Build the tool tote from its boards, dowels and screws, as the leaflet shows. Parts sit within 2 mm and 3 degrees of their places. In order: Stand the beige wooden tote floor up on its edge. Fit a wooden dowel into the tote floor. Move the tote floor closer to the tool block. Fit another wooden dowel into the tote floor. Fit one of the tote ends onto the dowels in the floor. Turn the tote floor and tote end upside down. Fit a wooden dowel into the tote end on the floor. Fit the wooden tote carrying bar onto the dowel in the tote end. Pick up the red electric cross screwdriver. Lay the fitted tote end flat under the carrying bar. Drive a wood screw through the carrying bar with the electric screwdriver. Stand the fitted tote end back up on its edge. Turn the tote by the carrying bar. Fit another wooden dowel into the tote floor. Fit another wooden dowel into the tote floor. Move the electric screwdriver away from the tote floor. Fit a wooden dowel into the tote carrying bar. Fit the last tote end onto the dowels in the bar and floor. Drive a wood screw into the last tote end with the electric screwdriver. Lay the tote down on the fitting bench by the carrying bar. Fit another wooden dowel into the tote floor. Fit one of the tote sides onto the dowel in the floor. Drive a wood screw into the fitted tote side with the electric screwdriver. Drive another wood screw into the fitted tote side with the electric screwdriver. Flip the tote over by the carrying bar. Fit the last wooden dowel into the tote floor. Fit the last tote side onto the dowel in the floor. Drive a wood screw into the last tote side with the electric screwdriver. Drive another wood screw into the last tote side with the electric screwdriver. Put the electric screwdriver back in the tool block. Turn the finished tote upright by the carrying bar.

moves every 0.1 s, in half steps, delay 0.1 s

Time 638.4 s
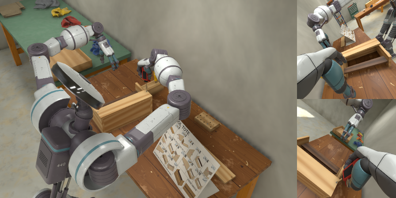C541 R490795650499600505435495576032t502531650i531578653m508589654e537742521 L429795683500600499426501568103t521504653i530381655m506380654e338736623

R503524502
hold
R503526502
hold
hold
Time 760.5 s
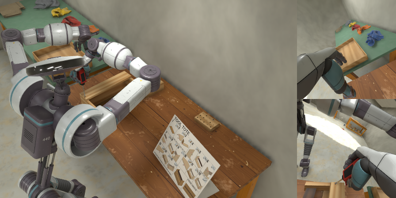C541 R391787631495600499406495466031t500531649i532577653m508589655e501742573 L377795722499600500565501424103t522503653i530380654m506380654e293726648

R500512500
R500514500
hold
hold
hold
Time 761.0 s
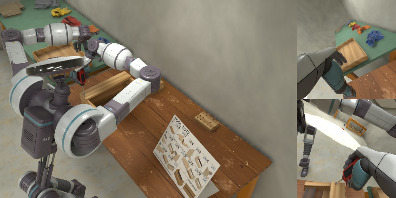C541 R391788631495600499406495466031t499531649i532577653m508589655e501743573 L377795722499600500565501424103t522503653i530380654m506380654e293726648

hold
R502512501
R502514501
R502516501
R499516502
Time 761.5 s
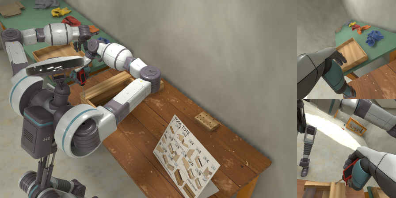C541 R391788631495600500406495465031t498531649i532576652m508589655e501743573 L377795722499600501565501424103t522503653i530380654m506380654e293726648

R499518502
hold
Rt527545484i498479491m498480493
R501518503
hold
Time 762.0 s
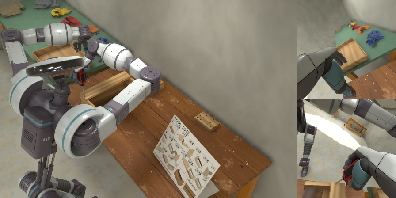C541 R391789631495600500406495465030t497532649i531576652m508589655e501744573 L377795722499600501565501424103t522503653i530380654m506380654e293726648

hold
hold
R501518503
hold
hold
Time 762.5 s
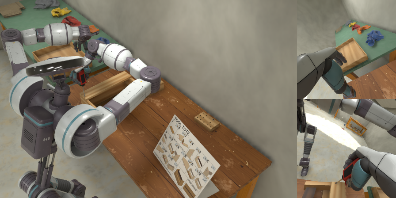C541 R391789631495600500406495465032t501531649i531578653m507589655e501744573 L377795722499600501565501424103t522503653i530380654m506380654e293726648

R499518502
R499518502
hold
R502518501
hold
